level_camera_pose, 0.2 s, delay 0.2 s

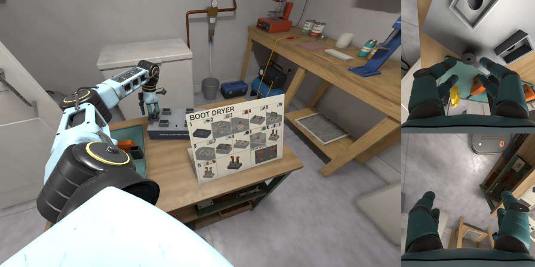R 414 290 -9, 0 100 0, -74 0 67, 112, tips 19 -66 131, 19 66 131, -19 66 131, -19 -66 131. L -262 491 569, -19 97 -17, 66 0 -75, 39, tips 19 27 131, 19 -28 131, -19 -27 131, -19 27 131. Base. Head 42 48. Camera 603, 0 75 67, 100 0 0
R604572248500600500426500567112t500500500i500500500m500500500r500500500 L435623392481597483566500425039t500500500i500500500m500500500r500500500 B500500500 E500500

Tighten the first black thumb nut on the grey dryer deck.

L436623391488597477589500454039t500501500
